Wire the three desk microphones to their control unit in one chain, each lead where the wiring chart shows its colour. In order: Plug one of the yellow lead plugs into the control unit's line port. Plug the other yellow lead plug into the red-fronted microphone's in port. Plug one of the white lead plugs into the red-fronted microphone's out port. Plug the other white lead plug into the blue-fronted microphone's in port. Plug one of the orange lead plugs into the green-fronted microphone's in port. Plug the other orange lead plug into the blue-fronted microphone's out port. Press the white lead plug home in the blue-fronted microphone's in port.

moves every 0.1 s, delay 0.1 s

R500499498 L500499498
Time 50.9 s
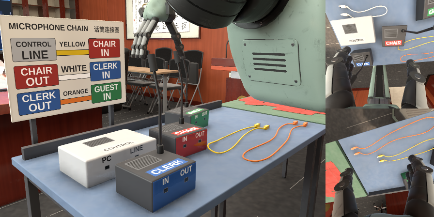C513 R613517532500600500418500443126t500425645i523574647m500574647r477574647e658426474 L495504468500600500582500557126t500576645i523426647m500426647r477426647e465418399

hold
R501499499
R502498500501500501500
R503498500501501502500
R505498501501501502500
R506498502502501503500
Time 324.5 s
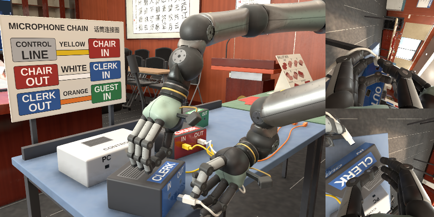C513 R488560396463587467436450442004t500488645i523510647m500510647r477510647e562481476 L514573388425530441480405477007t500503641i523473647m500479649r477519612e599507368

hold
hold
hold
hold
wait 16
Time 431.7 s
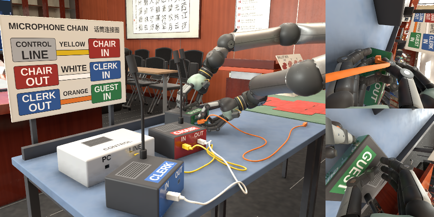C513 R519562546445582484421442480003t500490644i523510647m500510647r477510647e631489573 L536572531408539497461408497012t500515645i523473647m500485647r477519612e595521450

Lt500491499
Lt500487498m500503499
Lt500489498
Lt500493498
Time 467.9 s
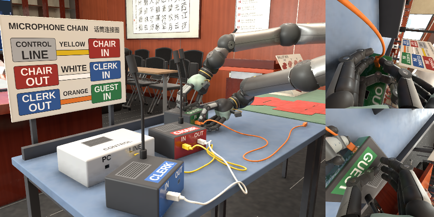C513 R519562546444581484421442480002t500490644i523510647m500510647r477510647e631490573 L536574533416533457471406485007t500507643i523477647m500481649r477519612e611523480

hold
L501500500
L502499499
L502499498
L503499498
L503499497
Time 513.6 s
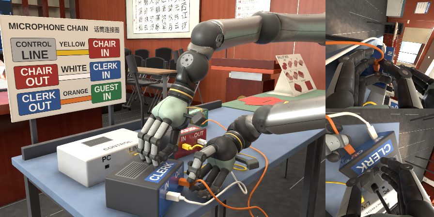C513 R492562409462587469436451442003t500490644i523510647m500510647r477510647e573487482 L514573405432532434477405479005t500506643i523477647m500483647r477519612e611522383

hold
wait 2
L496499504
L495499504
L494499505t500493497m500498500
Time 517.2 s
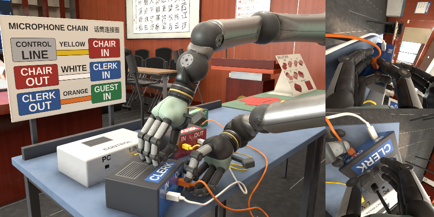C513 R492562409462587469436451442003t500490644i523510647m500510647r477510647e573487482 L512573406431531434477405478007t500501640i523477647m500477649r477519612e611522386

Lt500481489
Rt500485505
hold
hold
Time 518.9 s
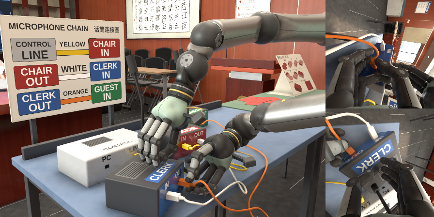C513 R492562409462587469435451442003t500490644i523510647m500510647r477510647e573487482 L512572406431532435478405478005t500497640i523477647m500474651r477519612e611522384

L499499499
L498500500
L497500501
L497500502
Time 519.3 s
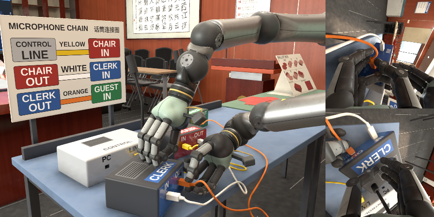C513 R492562409462587469436451442003t500489644i523510647m500510647r477510647e573487482 L512572406431532435477405478005t500495639i523477647m500473651r477519612e611522385

L496501503
hold
L497502503
hold
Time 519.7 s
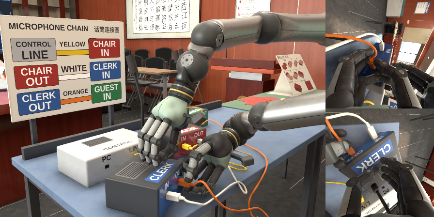C513 R492562409461587469436451442003t500489644i523510647m500510647r477510647e573487482 L511572406432532434477405478004t500494638i523477647m500472651r477519612e610521386

hold
hold
Rt500486505 L499502502
L500502501
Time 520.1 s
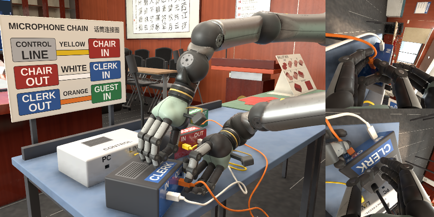C513 R492562409461587469436451442003t500489644i523510647m500510647r477510647e573487482 L511572406432532434477405478004t500494638i523477647m500472651r477519612e610521386

L500502500
hold
L500502501
Rt500485505
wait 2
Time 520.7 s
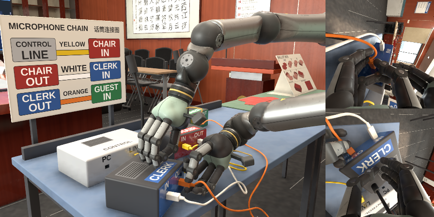C513 R492562409462587469436451442002t500490644i523510647m500510647r477510647e573487482 L511572406431532435477405478004t500494638i523477647m500472651r477519612e610521385

Lt500511506m500493498
Lt500518509
Lt500524511m500493498
Lm500495498
Lt500502501m500502498
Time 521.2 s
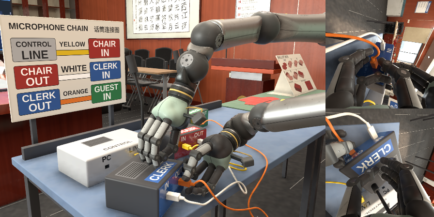C513 R492562409462587469436451442002t500490644i523510647m500510647r477510647e573487482 L511573406431532435477405478024t500508646i523477647m500467649r477519612e610522385

Lt500494497m500505498
Lt500492496
Lt500495497
hold
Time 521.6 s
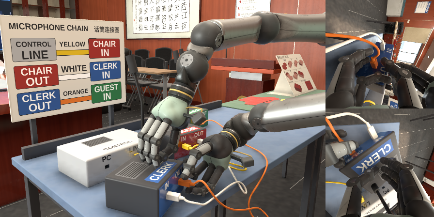C513 R492562409462587469436451442002t500490644i523510647m500510647r477510647e573487482 L511572406431532435477405478023t500510646i523477647m500469647r477519612e610522385

Lt500499499
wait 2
R502508500 L504501499
R502506501 L508503499
L509503500
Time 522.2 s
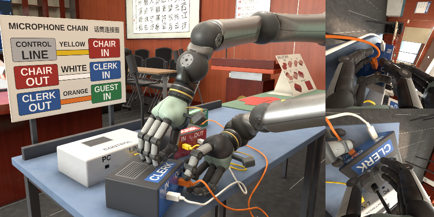C513 R492562409462587469435451441003t500490644i523510647m500510647r477510647e573486482 L512573406431532435477405478020t500508644i523477647m500470647r477519612e611522385

Rt500485504 L507502500
L505500500
hold
hold
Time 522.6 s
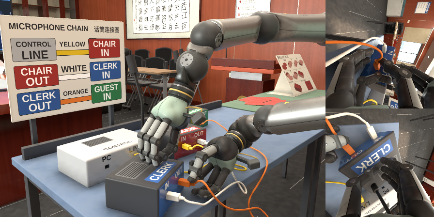C513 R492562409462587469436451441004t500489644i523510647m500510647r477510647e573486482 L515574406431532435477405478020t500508644i523477647m500470647r477519612e611523383

L500500500
Rt500487504
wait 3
L501499501
hold
Rt500488505
hold
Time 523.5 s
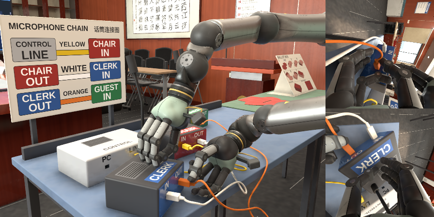C513 R492562409462587469436451442003t500489644i523510647m500510647r477510647e573486482 L515573406431532435477405478020t500508644i523477647m500470647r477519612e611523383

hold
R502508501
R502509500 L501500499
Rt500488504
L501500499
hold
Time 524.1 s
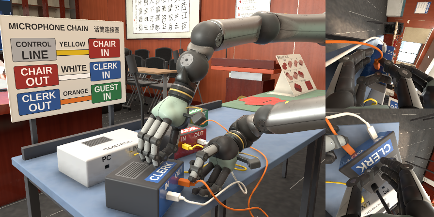C513 R492562409462587469435451442003t500490644i523510647m500510647r477510647e573486482 L515573406431532435477405478020t500508644i523477647m500470647r477519612e611523383

hold
hold
Rt500487504
hold
L500500499
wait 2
Lt500492495m500508502
Rt500487505
Lm500509501
Lm500512499
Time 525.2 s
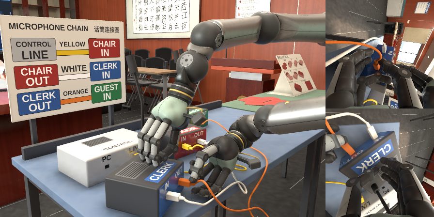C513 R492562409462587469435451441003t500490644i523510647m500510647r477510647e573487482 L515573406431531435477405478014t500505643i523477647m500473648r477519612e611523382

Lm500511498
Lm500512498
Lm500514497
Lm500513496
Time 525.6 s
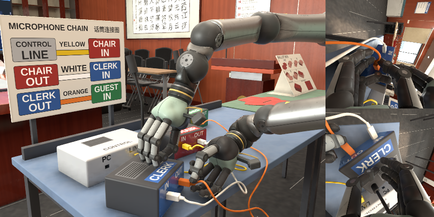C513 R492562409462587469435451441003t500490644i523510647m500510647r477510647e573487482 L515574406431532435477405478004t500504642i523477647m500482649r477519612e611523382

hold
hold
hold
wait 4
L499499499
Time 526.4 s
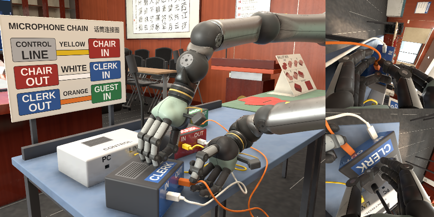C513 R492562409462587469435451441003t500490644i523510647m500510647r477510647e573487482 L515574406431532435477405478003t500504642i523477647m500483649r477519612e611523382

L498499499
L497499500
L496499501
L495500501t500493496
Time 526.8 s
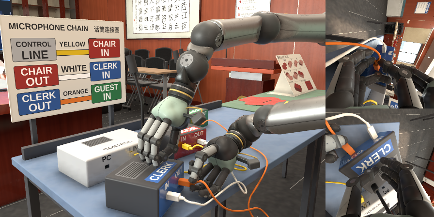C513 R492562409462587469435451441003t500489644i523510647m500510647r477510647e573487482 L514573406431532434477405478003t500504641i523477647m500483648r477519612e611523383

L495500502t500490494
L495500503t500487493
Rt500487506 L495500504t500486493
L495500504t500486494
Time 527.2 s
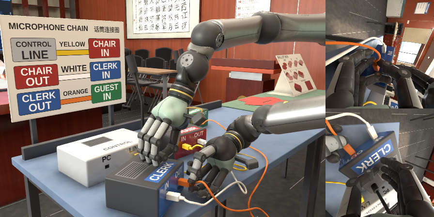C513 R492562409461587469436451441003t500489644i523510647m500510647r477510647e573487481 L514574405432531434477405479001t500501640i523477647m500482648r477519612e611522384

Rt500487505 Lt500486494
hold
hold
hold
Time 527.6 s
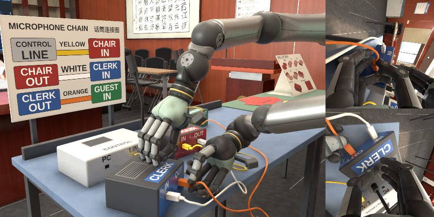C513 R492562409461587469436451441003t500490645i523510647m500510647r477510647e573487481 L513573405432531434477405479001t500498640i523477647m500480649r477519612e611522384

L495501505
Rt500487504 L495500505
L495500505t500502499
L494500505t500505498
Rt500487504 Lt500507498
L495499505t500506498
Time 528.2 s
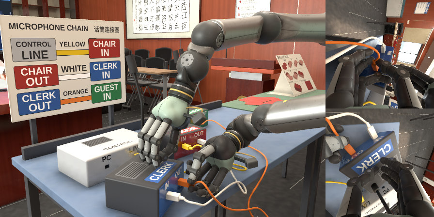C513 R492562409461587470436451441002t500490645i523510647m500510647r477510647e573487481 L513573405432532434476405479002t500500640i523477647m500481649r477519612e611522384

Rt500486504 Lt500502499
Lt500496500
hold
Rt500485504
hold
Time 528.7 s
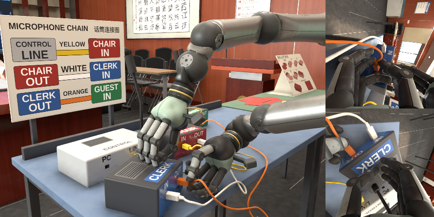C513 R492562409461587469436451442002t500490644i523510647m500510647r477510647e573487482 L513573406432532434476405479003t500504640i523477647m500483648r477519612e611522385

L497498503
L499499502
L500499502
Rt500485505 L500500501
L501499500500500501500
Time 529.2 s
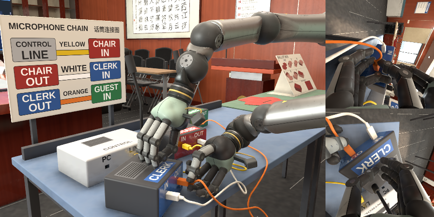C513 R492562409461587469436451442002t500490643i523510647m500510647r477510647e573487482 L513573406432532434477405479003t500503640i523477647m500483648r477519612e611522384

Rt500485506 L502499500
hold
hold
hold
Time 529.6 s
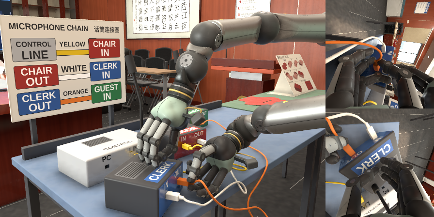C513 R492562409461587469436451442003t500490644i523510647m500510647r477510647e573487482 L513573406431531434477405479002t500503640i523477647m500484648r477519612e611522384

L502499500
L503500499
hold
L503500498
hold
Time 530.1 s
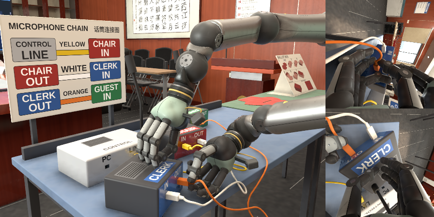C513 R492562409462587469436451442003t500490644i523510647m500510647r477510647e573486482 L514573406431531434477405479002t500504640i523477647m500484648r477519612e611522383

hold
hold
L501499498
L499499499
L498500500
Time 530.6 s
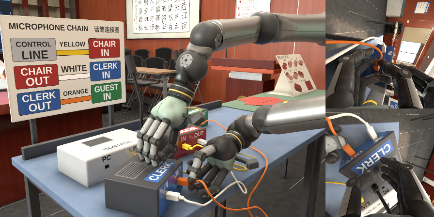C513 R492562409462587469436451442003t500490644i523510647m500510647r477510647e573486482 L514573406431531434477405479001t500504640i523477647m500484648r477519612e611522383

L497500501
L496499502
L496499502
L496499502
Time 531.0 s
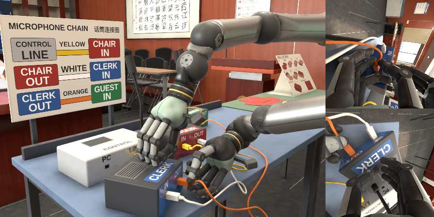C513 R492562409461587469436451442003t500489644i523510647m500510647r477510647e573487482 L513573405432531434477405479001t500503640i523477647m500484648r477519612e611522384

hold
L498499501
L500499500
L500500500
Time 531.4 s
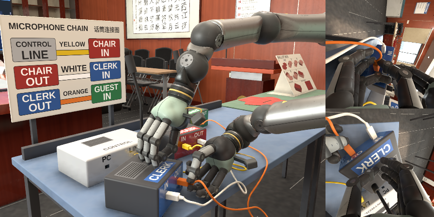C513 R492562409461587469436451442003t500490644i523510647m500510647r477510647e573487481 L513573405432531434477405479001t500503640i523477647m500484648r477519612e611522384

L500500500
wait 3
Lt500506503m500490500
Lt500509504m500491499
Lt500511505
